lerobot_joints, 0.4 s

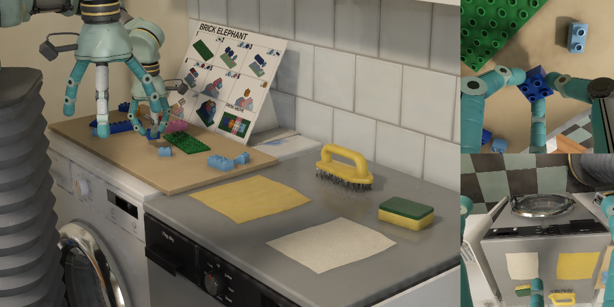R joints -23 126 26 111 -87 92 96, 400 -377 318, 0 0 -100, 0 100 0, 142, tips 0 -82 147, 71 41 147, -71 41 147. L joints 86 61 -105 116 -127 88 -45, 415 319 64, 0 1 -100, 25 -97 -1, 27, tips 0 19 144, 22 -11 145, -20 -10 145. Torso joints 430. Base. Camera 554 -1562 664, 3 94 -34, 100 -4 -3
{"right_j1.pos": -22.6, "right_j2.pos": 125.9, "right_j3.pos": 25.7, "right_j4.pos": 111.4, "right_j5.pos": -86.9, "right_j6.pos": 92.2, "right_j7.pos": 95.6, "right_grip.pos": 100, "right_thumb_x.pos": 0.0, "right_thumb_y.pos": -81.8, "right_thumb_z.pos": 146.7, "right_index_x.pos": 70.7, "right_index_y.pos": 40.7, "right_index_z.pos": 146.7, "right_middle_x.pos": -70.7, "right_middle_y.pos": 40.7, "right_middle_z.pos": 146.7, "left_j1.pos": 86.2, "left_j2.pos": 61.4, "left_j3.pos": -105.4, "left_j4.pos": 116.4, "left_j5.pos": -126.9, "left_j6.pos": 88.4, "left_j7.pos": -44.6, "left_grip.pos": 19, "left_thumb_x.pos": 0.0, "left_thumb_y.pos": 18.8, "left_thumb_z.pos": 144.0, "left_index_x.pos": 21.6, "left_index_y.pos": -10.8, "left_index_z.pos": 145.2, "left_middle_x.pos": -19.6, "left_middle_y.pos": -9.7, "left_middle_z.pos": 145.1, "t1.pos": 429.8, "forward.pos": 0.0, "left.pos": 0.0, "turn_left.pos": 0.0}

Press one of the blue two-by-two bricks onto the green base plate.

{"right_j1.pos": -22.6, "right_j2.pos": 125.9, "right_j3.pos": 25.7, "right_j4.pos": 111.4, "right_j5.pos": -86.9, "right_j6.pos": 92.2, "right_j7.pos": 95.6, "right_grip.pos": 100, "right_thumb_x.pos": 0.0, "right_thumb_y.pos": -81.8, "right_thumb_z.pos": 146.7, "right_index_x.pos": 70.7, "right_index_y.pos": 40.7, "right_index_z.pos": 146.8, "right_middle_x.pos": -70.7, "right_middle_y.pos": 40.7, "right_middle_z.pos": 146.8, "left_j1.pos": 87.7, "left_j2.pos": 59.9, "left_j3.pos": -104.8, "left_j4.pos": 99.5, "left_j5.pos": -122.5, "left_j6.pos": 90.2, "left_j7.pos": -52.1, "left_grip.pos": 9, "left_thumb_x.pos": 0.0, "left_thumb_y.pos": 4.0, "left_thumb_z.pos": 136.8, "left_index_x.pos": -8.4, "left_index_y.pos": 1.2, "left_index_z.pos": 128.2, "left_middle_x.pos": 9.4, "left_middle_y.pos": 0.3, "left_middle_z.pos": 129.1, "t1.pos": 429.8, "forward.pos": 0.0, "left.pos": -0.1, "turn_left.pos": 0.0}
